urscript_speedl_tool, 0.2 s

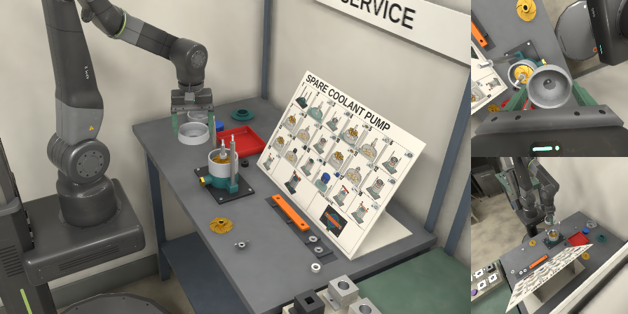R -119 678 1164, 0 100 0, -99 0 -12, 87. Base. Camera 873, 0 55 83, 100 0 0

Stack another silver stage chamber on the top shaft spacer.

speedl(in_tool([0.013, -0.219, 0.002, 0.00, 0.00, 0.00]), a=5)
rq_move(78)
set_base([0.000, 0.000, 0.00])
